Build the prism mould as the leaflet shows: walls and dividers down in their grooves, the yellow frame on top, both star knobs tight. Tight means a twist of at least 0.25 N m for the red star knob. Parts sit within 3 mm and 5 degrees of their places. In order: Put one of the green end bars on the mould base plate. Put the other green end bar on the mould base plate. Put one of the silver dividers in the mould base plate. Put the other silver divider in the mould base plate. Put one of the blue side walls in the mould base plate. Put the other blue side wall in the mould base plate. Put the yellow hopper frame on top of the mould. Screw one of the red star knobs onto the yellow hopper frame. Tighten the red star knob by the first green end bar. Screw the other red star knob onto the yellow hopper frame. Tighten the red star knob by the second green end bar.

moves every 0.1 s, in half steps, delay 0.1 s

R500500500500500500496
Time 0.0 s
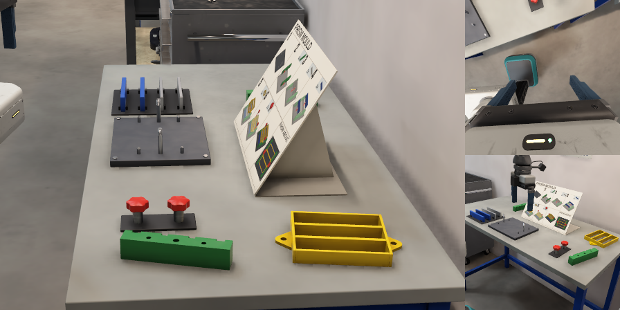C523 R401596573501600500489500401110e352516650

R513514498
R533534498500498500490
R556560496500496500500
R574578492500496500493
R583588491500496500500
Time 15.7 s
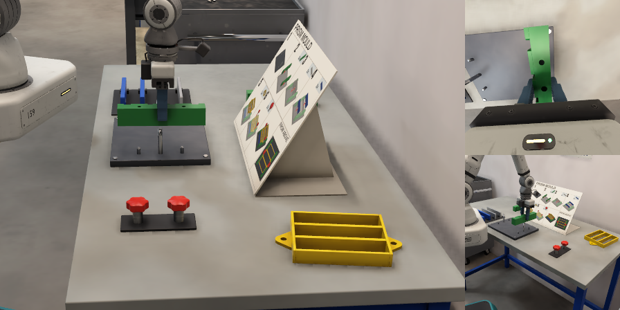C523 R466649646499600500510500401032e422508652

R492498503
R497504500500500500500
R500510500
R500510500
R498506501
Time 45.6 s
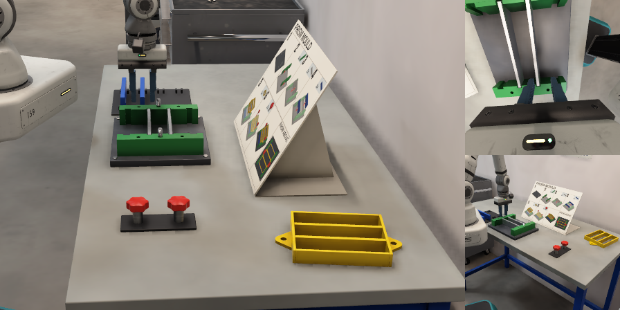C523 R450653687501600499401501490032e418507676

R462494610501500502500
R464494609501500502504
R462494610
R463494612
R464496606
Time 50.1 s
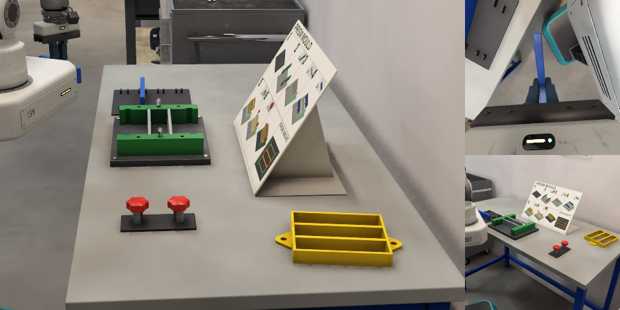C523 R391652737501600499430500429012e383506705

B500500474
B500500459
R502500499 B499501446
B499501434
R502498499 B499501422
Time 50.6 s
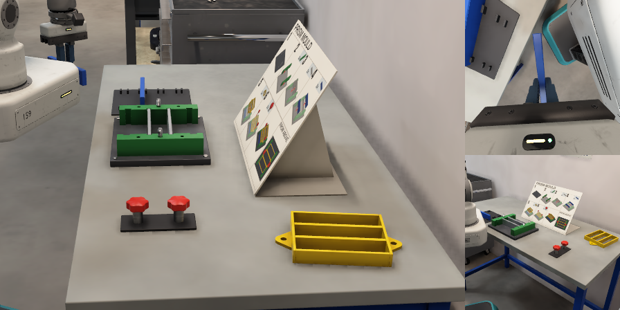C523 R397652733501600499424500435012e386506702

B499502412
R500498497500502500500 B498503404
R500500500 B499504398
B500504392
B500505387
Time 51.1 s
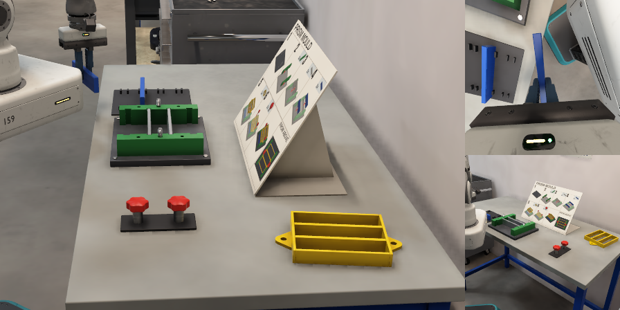C523 R412652721501600499411500455012e393506694

B496509389
B496509393
B499504402
B498506402
B494511412
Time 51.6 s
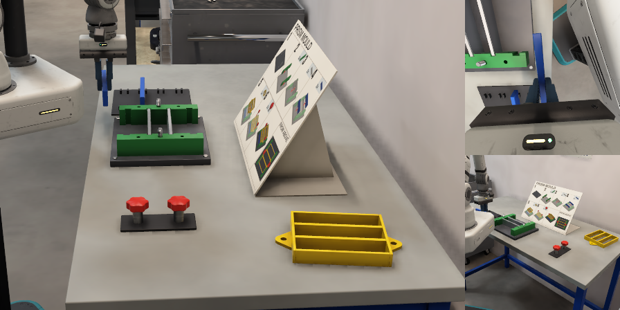C523 R427652697500600499401500487012e401506679

B497508425
B500504436
B500506438
B501508445
B503506453
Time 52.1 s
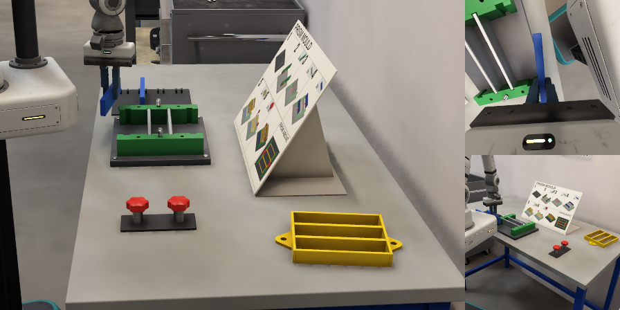C523 R433652684500600499400500509012e403506671

R496496495 B503507461
B502509474
B504508487
R500500503498498501500 B512508503
R496498495500498500500 B524508519
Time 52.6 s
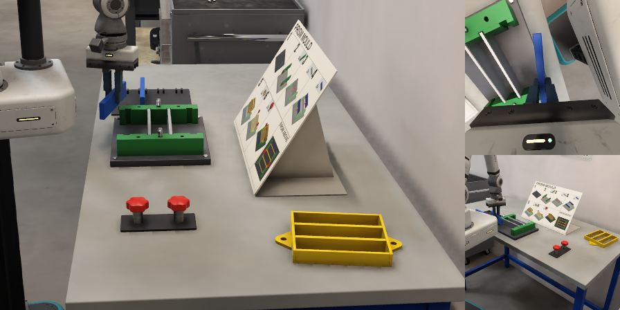C523 R434652678500600499401500516012e403506666

B536508531
R503500500 B545507539
B548505546
B549505552
R498498501 B545505555
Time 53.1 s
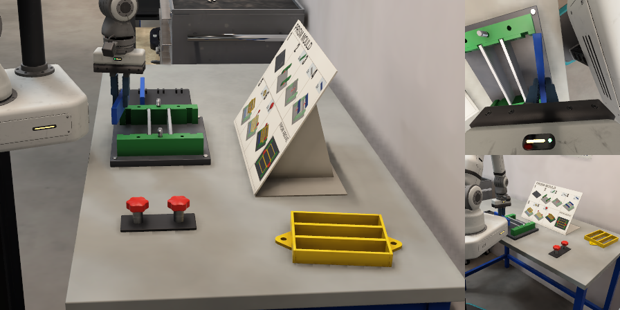C523 R440652670500600499400500503012e411506656

B537505550
B525505533
R498498501 B512506512
R500498500
hold
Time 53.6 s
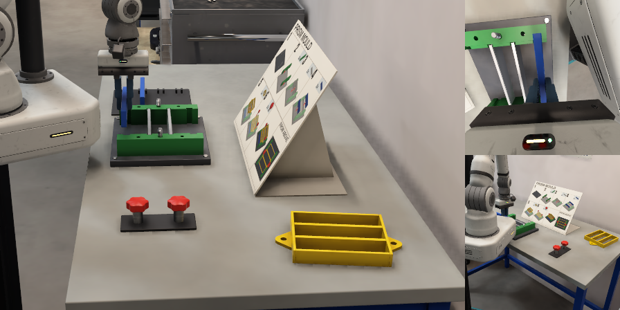C523 R442652667500600499401500490012e416506648

R500498500
hold
hold
hold
hold
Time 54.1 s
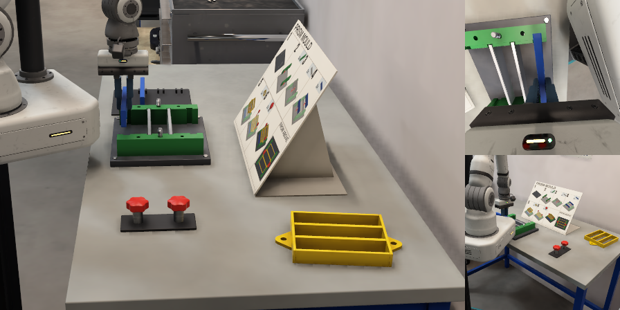C523 R442652667500600499400500490012e415506648

hold
hold
R505506506 B500500500
R508514511
R507516510
R504512502
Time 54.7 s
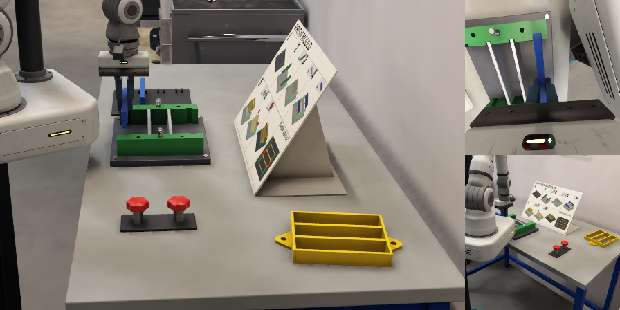C523 R443654669500600498400500490012e417508650

R500512497
R500512500
R500514500
R500516500
R500522500
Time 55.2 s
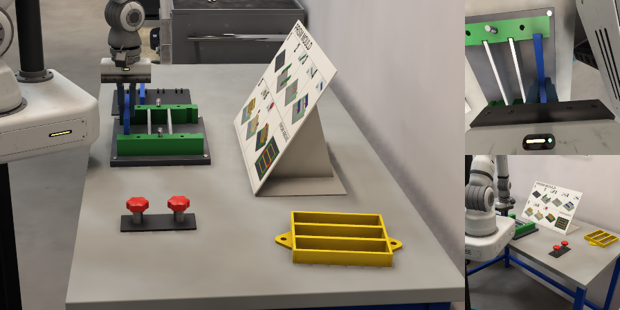C523 R443658669500600499400500490012e421510653

R500528500
R500532500
R500530500
R500522500
R500514500
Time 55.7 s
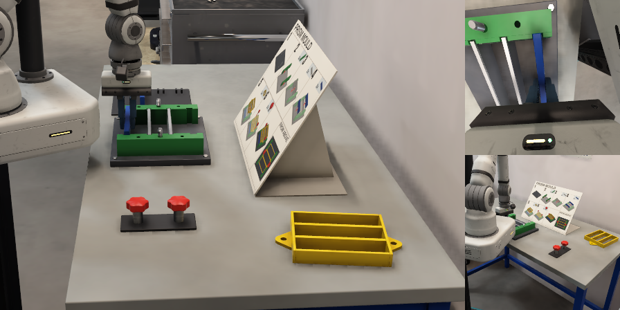C523 R443665669500600499400500490012e427516657

hold
hold
R500504500500500500518
hold
hold
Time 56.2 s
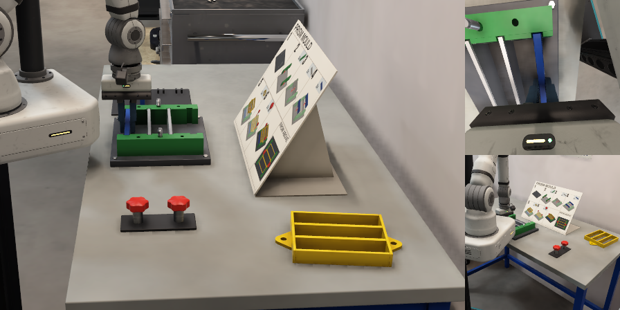C523 R443667669500600499400500490012e428517658

hold
hold
hold
hold
hold
R499468498
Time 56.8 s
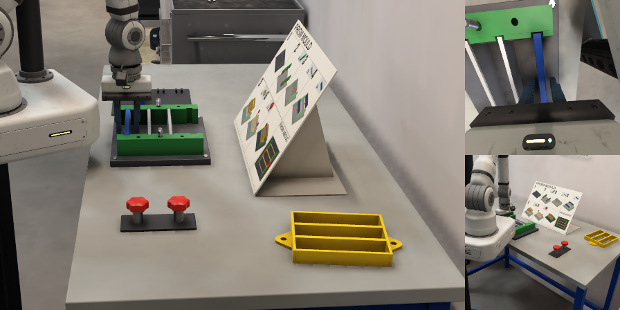C523 R444668669500600499400500490030e429517658

R499438506500500500503
R499434543
R501448586500500500504
R503468615
R503482625
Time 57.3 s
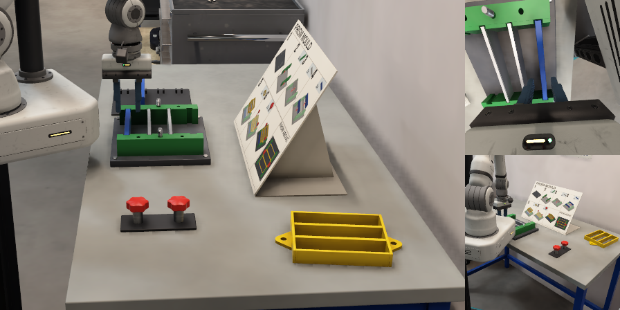C523 R444655678501600499400500490034e417510656

R502488628
R503492622501500502504
R501496579
hold
hold
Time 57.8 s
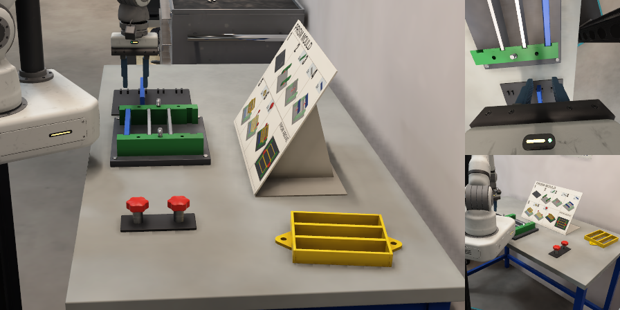C523 R444652708500600499401500490038e414514668

hold
hold
B500500501
B500500510
B500500527
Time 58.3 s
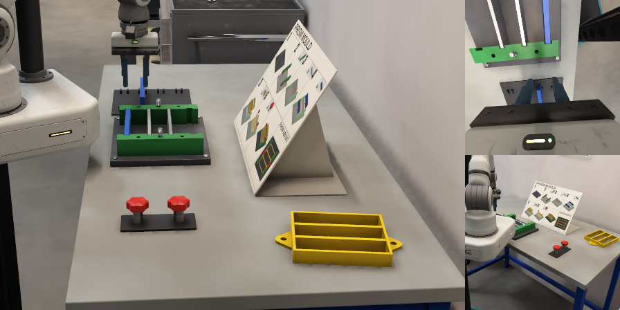C523 R444652708500600499400500490038e414514668

R500500503 B500500549
R498500504 B501500568
B502499578
R500500500 B502498580
B501497574
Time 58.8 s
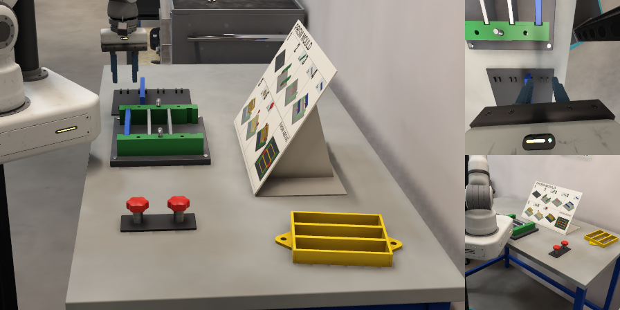C523 R435652717500600499402500478038e410515674

B501496561
B500495543
hold
R500500497
hold
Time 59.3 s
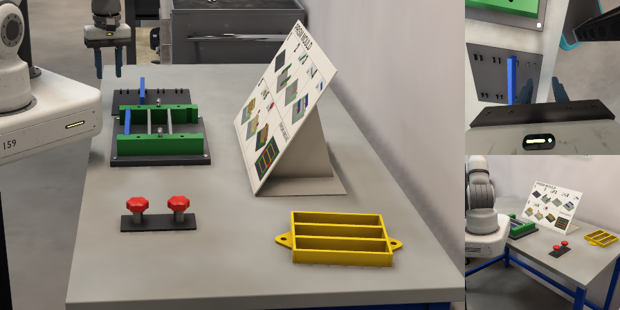C523 R424652725500600499406500466038e405515679

hold
hold
R502498499
hold
hold
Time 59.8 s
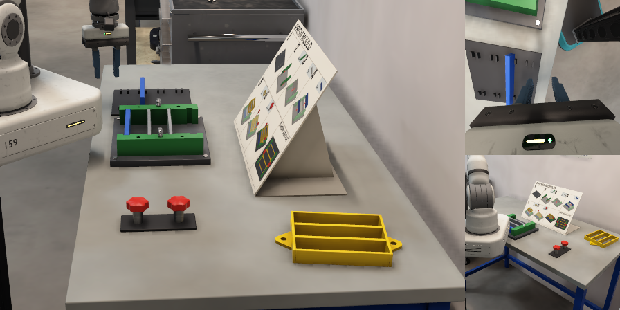C523 R424652726500600499406500465038e405514680

hold
R500470500500500500503 B500500500
R505442504500502500500
R535446524500512500500
R567472550500524500500
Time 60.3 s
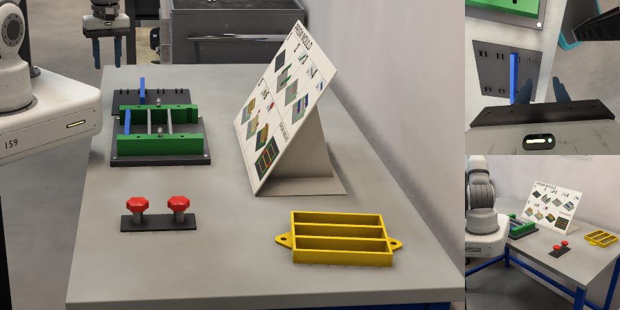C523 R425644727500600500406500466041e403511676

R584508567500530500500
R582532564500530500500
R559544543500522500500
R535546527500512500500
R514530512502506499500
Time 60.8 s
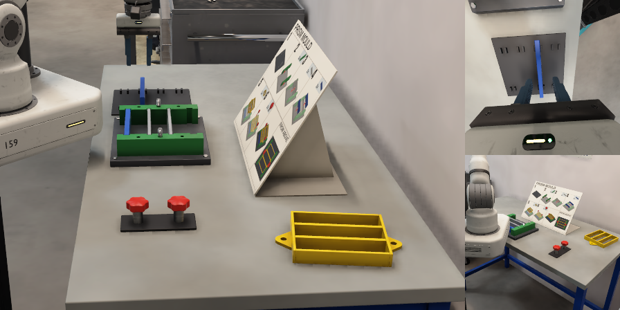C523 R443649741499600499401499488041e413521684

hold
hold
hold
R500526500
R500550500500500500493
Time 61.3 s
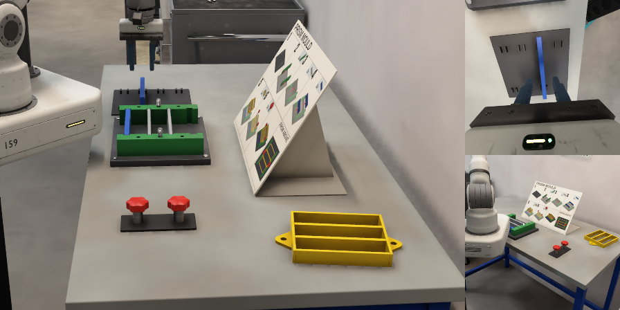C523 R444652742500600500400500490041e415524687

R500562500
R500560500500500500483
R499554498
R500544500
R500524500
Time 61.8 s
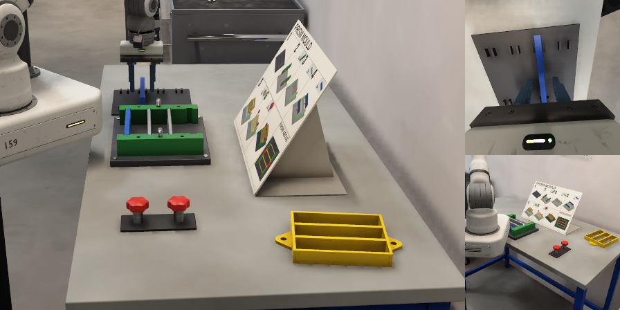C523 R444668742499600499400499490041e419532694

R500508500
hold
R500500500500500500476
hold
hold
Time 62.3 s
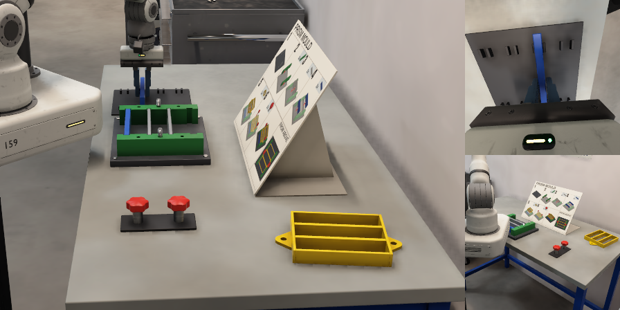C523 R444670742499600500400499490012e420534695

hold
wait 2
R499468498
R502436496
R512412479
R522410456
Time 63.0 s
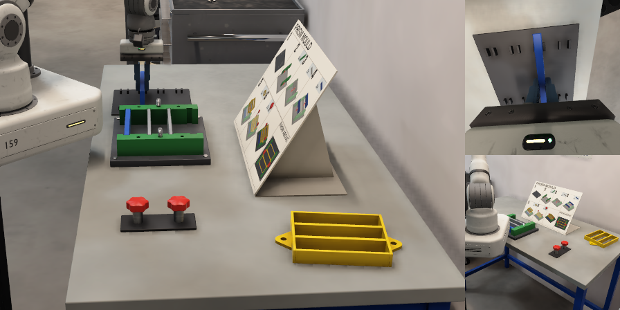C523 R444664742500600500400500490012e418530692

R538430427
R550460403
R558484390
R560496386
R560498386
